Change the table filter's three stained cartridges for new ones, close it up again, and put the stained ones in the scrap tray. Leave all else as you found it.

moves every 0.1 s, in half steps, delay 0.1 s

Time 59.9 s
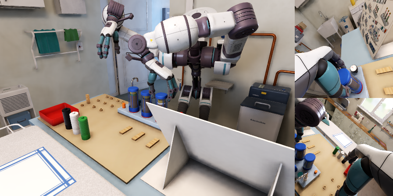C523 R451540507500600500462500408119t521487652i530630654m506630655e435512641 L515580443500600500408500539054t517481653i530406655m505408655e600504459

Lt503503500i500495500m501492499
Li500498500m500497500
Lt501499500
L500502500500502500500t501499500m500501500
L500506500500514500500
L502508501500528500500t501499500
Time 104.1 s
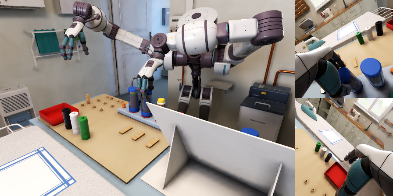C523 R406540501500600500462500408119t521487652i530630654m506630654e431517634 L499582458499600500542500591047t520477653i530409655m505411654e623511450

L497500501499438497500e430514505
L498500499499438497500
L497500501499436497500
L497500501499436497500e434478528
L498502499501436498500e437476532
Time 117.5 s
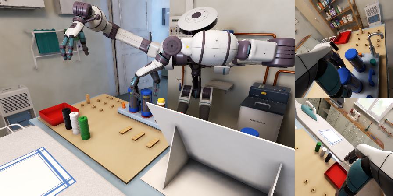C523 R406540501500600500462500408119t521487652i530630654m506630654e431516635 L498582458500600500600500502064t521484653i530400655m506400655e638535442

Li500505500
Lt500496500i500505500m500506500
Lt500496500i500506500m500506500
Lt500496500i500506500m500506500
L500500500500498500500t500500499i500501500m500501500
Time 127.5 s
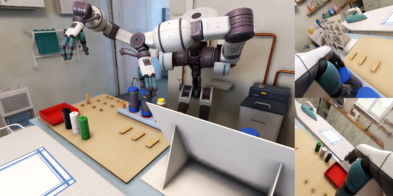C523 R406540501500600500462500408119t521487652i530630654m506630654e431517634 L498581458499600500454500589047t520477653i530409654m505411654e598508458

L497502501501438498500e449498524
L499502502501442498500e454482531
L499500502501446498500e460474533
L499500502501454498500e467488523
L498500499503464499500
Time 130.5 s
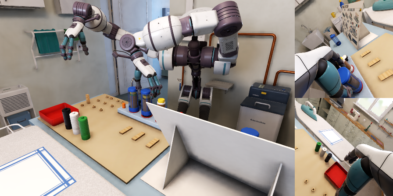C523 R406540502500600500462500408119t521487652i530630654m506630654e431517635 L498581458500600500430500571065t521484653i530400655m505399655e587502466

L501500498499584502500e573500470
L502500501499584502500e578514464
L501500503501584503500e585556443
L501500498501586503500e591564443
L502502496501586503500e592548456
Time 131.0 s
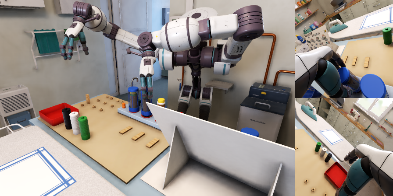C523 R406540502500600500462500408119t521487652i530630654m506630654e431517635 L498581458501600500503500600064t521484653i530400655m505399655e606507456

L501500498501584503500e590538466
L502498501501584503500e588542472
L502500501503584503500e583552472
L501502498504584502500e574556475
L502500496503584503500e561556480
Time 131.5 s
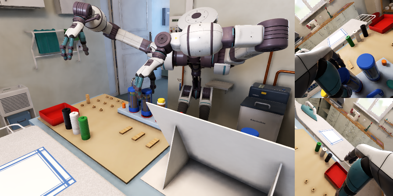C523 R406540502500600500462500408119t521487652i530630654m506630654e431517635 L498581458501600499574500567064t521484653i530400655m505399655e628518447

L501502498503580503500e545560482
L499500497504574502500e527560483
L500500496504558502500e512548488
L499500497504538502500
L501500498504520502500
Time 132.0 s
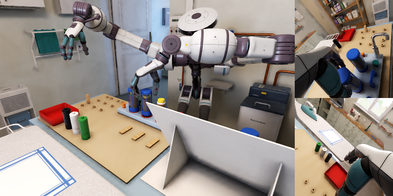C523 R406540501500600500462500408119t521487652i530630654m506630654e431517635 L498582458500600499600500507064t521484653i530400655m505399655e637532443

hold
hold
L499500502500500500500t500499500i500502500m501502500
Lt500495500i500505500m501505500
Li500505500m500506500
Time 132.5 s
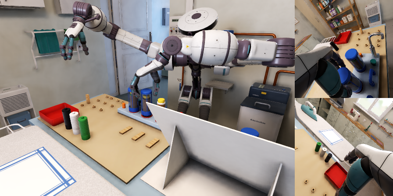C523 R406540501500600500462500408119t521487652i530630654m506630654e431517634 L498581458500600500600500502063t521484653i530401655m506401655e637535442

Lt500495500i500505500m500506500
Lt500496500i500506500m500506500
Lt500501500i500506500m500506500
Li500501500m500506500
Lt500497499i500504499m500501499
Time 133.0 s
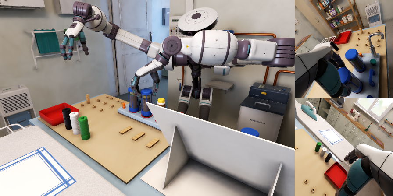C523 R406540501500600500462500408119t521487652i530630654m506630654e431517634 L498581458500600500600500502051t521480653i530408655m506410655e637535442

Lt501485498i500510498m500504498
Lt502474495i499517496m500507497
Lt502471494i499519496m500509497
L501498498500492500500t502472494i499520495m500510497
L501496498500484500500
L501496498500476500500t502472494
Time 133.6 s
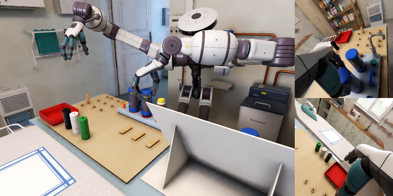C523 R406540501500600500462500408119t521487652i530630654m506630654e431517634 L498582458500600500600500506047t522477653i530409654m505411654e637534442

L502494501500468500500
L502494501500458500500e495458511
L501494498498448499500e490450513
L501494498498442499500e479452515
L503494499498438499500e470454515
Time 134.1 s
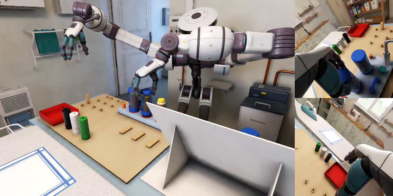C523 R406540501500600500461500408119t521487652i530630654m506630654e431517634 L498581458500600501590500543047t522477653i530409654m505411654e636526444

L501494498498436499500e463454517
L501494498498438499500e454454517
L501494498498438499500e447458519
L501494498498436499500e441462521
L500494500498436499500e436468523
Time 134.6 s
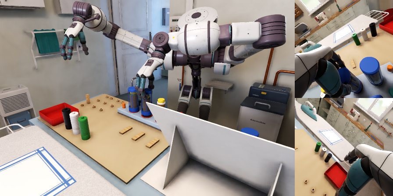C523 R406540501500600500461500408119t521487652i530630654m506630654e431516635 L498581457499600501551500586047t522478653i530410654m505412654e625515449

L500494500499436497500e433470524
L500494500499436497500e431474525
L500494500498438499500e431478525
L499494502498438499500e433484524
L499494502499438497500e433492524
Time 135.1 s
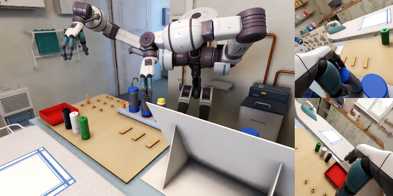C523 R406540501500600500462500408119t521487652i530630654m506630654e431517634 L498581457499600500493500600047t521478653i530410654m505412654e609509454

L497496501499438497500e436498523
L497496501501436498500e439502520
L499496502501436498500e445504518
L500496500501438498500e448492526
L500496500501442498500e454478533
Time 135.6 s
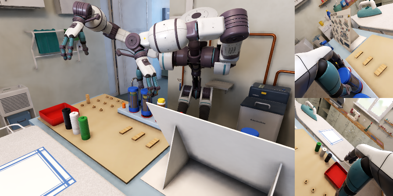C523 R406540501500600500462500408119t521487652i530630654m506630654e431517635 L498581457499600500437500578047t520478653i530410654m505412654e593509459

L499496502501444498500e460486527
L499496502501452498500e467488523
L500494500501462498500e475494518
L499494502500470500500e484506506
L499494502500478500500e491516496
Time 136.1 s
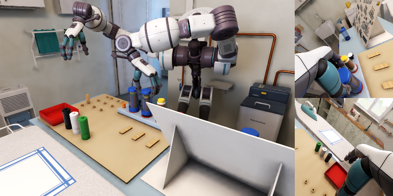C523 R406540501500600500462500408119t521487652i530630654m506630654e431517634 L498581457500600500409500542047t520478653i530410654m505411654e584505466

Le495512496
hold
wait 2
L499498502
L499500502t502478496i500515497m501507499
Lt501493499i500505499m500502499
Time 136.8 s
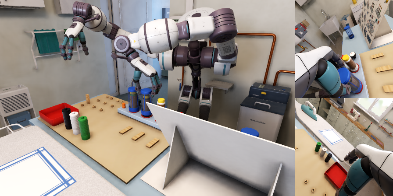C523 R406540501500600500462500408119t521487652i530630654m506630654e431517634 L498581457500600499407500536047t520477653i530410654m505411654e582508465

L497500501500498500500t500501500i500499500m500499500
hold
Lt500501500i499500500
Lt500501500i499500500m500499500
Lt500503500i500498500m500498500
Lt500506500i500494500m500492500
Lt501505500i500492500m501490500
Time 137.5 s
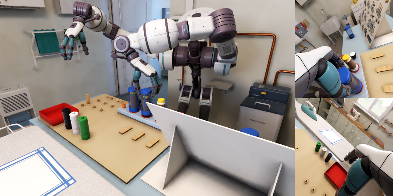C523 R406540501500600500462500408119t521487652i530630654m506630654e431517634 L498581457500600499407500535053t520480653i530406655m505408654e582508465

Li500495500m501493500
Lt501500500i500499500m501498500
hold
L500500500500502500500m500501500
L502500501500514500500e505480509
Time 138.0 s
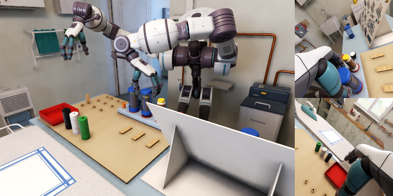C523 R406540501500600500462500408119t521487652i530630654m506630654e431517634 L498581458500600499407500536064t521484653i530400655m506400654e582508465

L502500501500528500500e511462515
L502498501500546500500e522464509
L500498500500560500500e534476497
L501500498500574500500e551494478
L501498498501584503500
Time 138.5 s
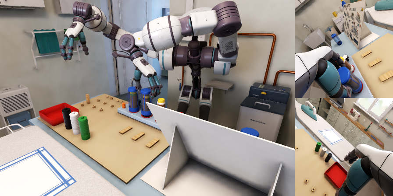C523 R406540502500600500462500408119t521487652i530630654m506630654e431517635 L498581458501600500428501569064t521484653i530400655m506400654e586502467

L503500499501590503500
L502500501499592502500e585520458
L500500500499590502500e589556442
L501500498501590503500
L502500496501590503500
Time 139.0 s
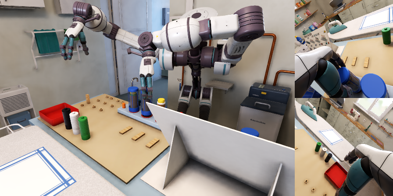C523 R406540502500600500462500408119t521487652i530630654m506630654e431517635 L498581458501600500505500600064t521484653i530400655m506400654e606507456

L501498498501586503500e592540467
L503498499501566503500e570532478
L503498499501542503500e547524485
L500500500503520503500
hold
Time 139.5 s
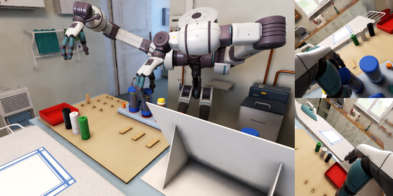C523 R406540501500600500462500408119t521487652i530630654m506630654e431517635 L499581458501600499561500579064t521484653i530400655m506400654e626516448

hold
Lt500498500i500502500m500502500
L500500500t500495500i500505500m500505500
Li500505500m500505500
Lt500496500i500505500m500505500
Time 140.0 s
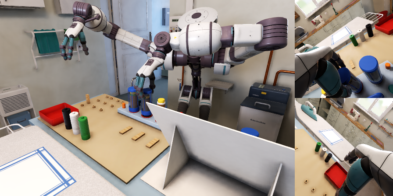C523 R406540501500600500462500408119t521487652i530630654m506630654e431517635 L498581457500600500561500579058t521481653i530403655m506403654e627517448

Lt500496500i500505500m500505500
Lt500501500i500506500m500505500
Li500501500m500505500
L500498500500494500500m500505500
L500498500500486500500m500501500
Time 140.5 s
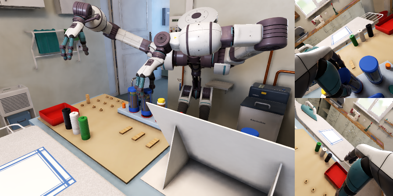C523 R406540501500600500462500408119t521487652i530630654m506630654e431517635 L498581457500600500561500579052t521481653i530407655m506410655e627517448

L500496500500478500500t501489499i500508499m500503499
L499496502498470499500t502478497i500515497m500506498
L499498502498466499500t503470494i500520496m500510497e463476515
L499498502501462498500e461476516
L500498500501460498500t504470494i499520496m501511497e459480515
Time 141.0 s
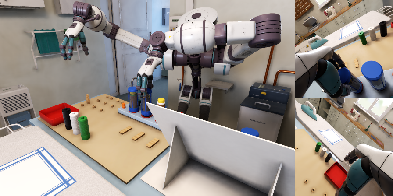C523 R406540501500600500462500408119t521487652i530630654m506630654e431517634 L498581457499600500539500592047t520478653i531410655m505412654e621514450

L500498500498460499500i499520495e459482515
L499498502498460499500e460486513
L500500500501462498500e458488513
L500500500501462498500e459488515
L500500500498462499500
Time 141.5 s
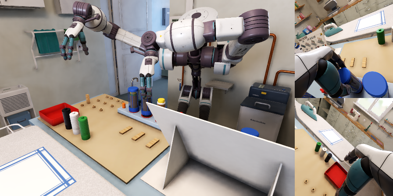C523 R406540501500600500461500408119t521487652i530630654m506630654e431517635 L498580457499600501502499600047t521478653i531410655m506412654e611510453

L500498500498464499500
L498496499501468498500
L499498502501474498500
L499498502498482499500
L499498502498492499500
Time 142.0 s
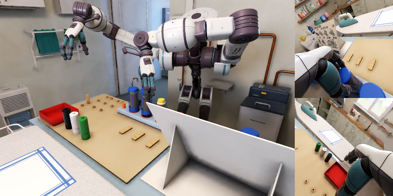C523 R406540501500600500462500408119t521487652i530630654m506630654e431517634 L498580457500600500473500596047t521478653i531410655m506412654e602509456

hold
hold
hold
L501494498500502500500t503472494i499518496m500509498
L501486498500504500500t503473494i499517496
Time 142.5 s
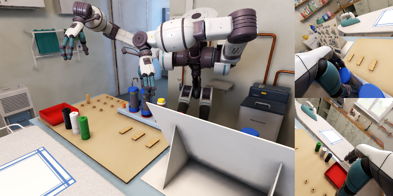C523 R406540501500600500462500408119t521487652i530630654m506630654e431517634 L498580457500600500471500596047t521478653i531410655m506412654e600509457

L501480498500508500500t503474494m500508497
L501476498500510500500t503475495i499516496
L503468499500514500500e520482504
L502462501500520500500t503476495m501507498e524478504
L500454504500522500500e525480502
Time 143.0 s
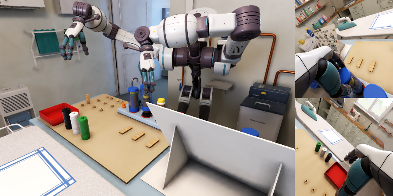C523 R406540501500600500462500408119t521487652i530630654m506630654e431517634 L499573457500600500481500598047t521479653i530410655m505413654e604506457

L498450504502522501500e525482502
L499450502502524501500t502476496i499515497e527484503
L498450499500524500500
L500446500500524500500
L500444500499524502500
